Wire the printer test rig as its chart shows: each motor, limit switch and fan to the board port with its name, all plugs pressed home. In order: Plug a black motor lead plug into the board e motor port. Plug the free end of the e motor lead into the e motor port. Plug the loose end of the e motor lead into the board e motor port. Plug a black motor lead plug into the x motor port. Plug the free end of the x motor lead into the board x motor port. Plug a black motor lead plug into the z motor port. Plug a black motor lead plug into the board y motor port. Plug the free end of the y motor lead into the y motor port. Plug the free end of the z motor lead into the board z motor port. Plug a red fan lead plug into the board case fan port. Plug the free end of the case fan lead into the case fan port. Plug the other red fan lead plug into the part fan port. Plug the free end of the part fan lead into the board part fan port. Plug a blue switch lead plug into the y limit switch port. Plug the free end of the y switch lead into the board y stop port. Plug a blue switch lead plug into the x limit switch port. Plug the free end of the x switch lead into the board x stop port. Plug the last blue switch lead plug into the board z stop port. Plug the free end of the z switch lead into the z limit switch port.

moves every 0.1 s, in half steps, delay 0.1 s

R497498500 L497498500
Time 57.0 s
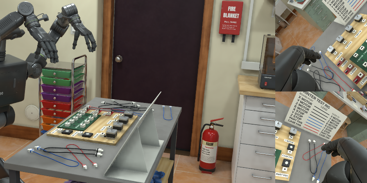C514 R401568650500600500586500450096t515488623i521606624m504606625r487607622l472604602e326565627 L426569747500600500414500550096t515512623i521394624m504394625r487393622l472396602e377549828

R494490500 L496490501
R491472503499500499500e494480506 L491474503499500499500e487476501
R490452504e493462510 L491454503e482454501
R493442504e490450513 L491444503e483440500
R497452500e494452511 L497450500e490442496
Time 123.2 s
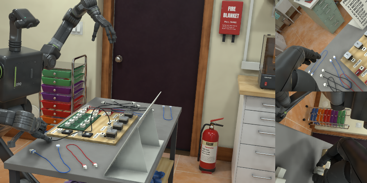C514 R409652624562564546440500580007t515530624i516558626m506545563r490543556l478541551e324615605 L453556749500600500411500547096t515512623i521394624m504394625r487393622l472396602e397534827

Rt500494500m500499507r500498507l500499504
Rm500500504r500499504
Rm500501506r500501503l500500502
Rr500500502
Rm500501503
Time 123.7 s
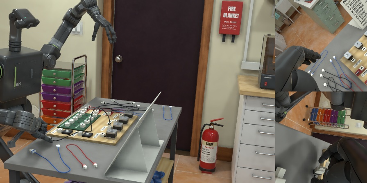C514 R409652624562564546440500580020t515522624i515571626m506543571r490542563l478540556e324615605 L453556749500600500411500547096t515512623i521394624m504394625r487393622l472396602e397534827

Rm500500502r500500502l501500502
R494486497r500500502
R490470493
R485452490r500499501l500500501
R480442488
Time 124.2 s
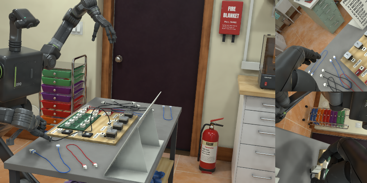C514 R408650623562564546440500580020t515522624i515571626m507543574r490541566l479539559e323614604 L453556749500600500411500547096t515512623i521394624m504394625r487393622l472396602e397534827

R482442490
R485450490
R492468494
hold
hold
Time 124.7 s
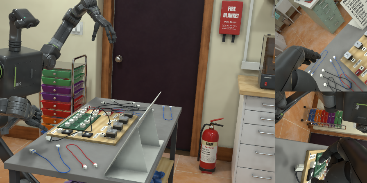C514 R404638620562564546440500580020t515522624i515571626m507543574r490540566l478539559e320609603 L453556749500600500411500547096t515512623i521394624m504394625r487393622l472396602e397534827

hold
hold
hold
hold
R500498506
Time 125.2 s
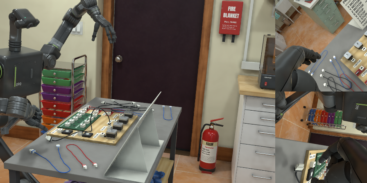C514 R404638620562564546440500580020t515522624i515571626m507543574r490540566l478539559e320609603 L453556749500600500411500547096t515512623i521394624m504394625r487393622l472396602e397534827

hold
R500498503
hold
hold
hold
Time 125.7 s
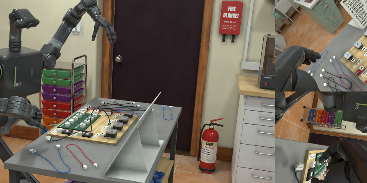C514 R405638620562564546440500580020t515522624i515571626m507543574r490540566l478539559e320609603 L453556749500600500411500547096t515512623i521394624m504394625r487393622l472396602e397534827

B499505498
B497516494
B493530489
B491543485
B489554482
